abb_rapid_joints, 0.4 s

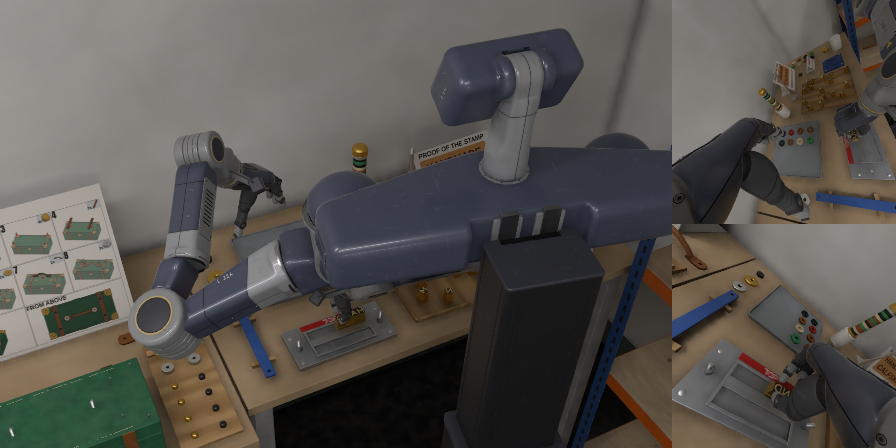R joints -16 37 -81 79 -1 -82 84, 345 156 856, 0 -1 -100, 98 20 0, 7, tips 15 32 124, 16 63 125, 6 45 63, -10 43 56, -22 42 51. L joints 85 69 -71 107 95 -82 -33, 403 301 1106, 0 0 -100, -63 78 0, 96, tips 15 12 123, 21 -106 124, 4 -106 125, -13 -107 122, -28 -104 102. Torso joints 685. Base. Camera -804 438 2147, 73 -17 -66, -23 -97 0
T_ROB_R: MoveAbsJ [-15.9,37.0,-80.6,79.4,-0.7,-82.5,84.0], vmax, fine, tool0;
T_ROB_R: g_MoveTo 7.0;
T_ROB_R: Set_thumb [15.5,32.2,123.8];
T_ROB_R: Set_index [15.5,63.1,125.1];
T_ROB_R: Set_middle [6.4,45.3,62.7];
T_ROB_R: Set_ring [-10.0,43.0,55.6];
T_ROB_R: Set_little [-22.0,41.6,51.2];
T_ROB_L: MoveAbsJ [85.3,69.0,-71.3,107.4,94.9,-82.5,-32.9], vmax, fine, tool0;
T_ROB_L: g_MoveTo 96.0;
T_ROB_L: Set_thumb [15.0,12.0,123.1];
T_ROB_L: Set_index [21.1,-105.7,124.2];
T_ROB_L: Set_middle [4.0,-106.2,125.3];
T_ROB_L: Set_ring [-12.6,-106.9,121.5];
T_ROB_L: Set_little [-28.2,-104.4,102.2];
Set_torso [684.6];
Set_base [0.0,0.0,0.0];

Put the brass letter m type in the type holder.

T_ROB_R: MoveAbsJ [9.4,36.9,-94.7,96.3,1.6,-79.7,71.2], vmax, fine, tool0;
T_ROB_R: g_MoveTo 10.3;
T_ROB_R: Set_thumb [15.5,28.9,123.8];
T_ROB_R: Set_index [15.5,63.3,125.2];
T_ROB_R: Set_middle [6.5,44.8,69.8];
T_ROB_R: Set_ring [-9.9,40.5,63.5];
T_ROB_R: Set_little [-22.0,40.6,56.8];
T_ROB_L: MoveAbsJ [85.3,68.9,-71.3,107.5,94.9,-82.4,-32.9], vmax, fine, tool0;
Set_base [0.0,0.1,0.0];
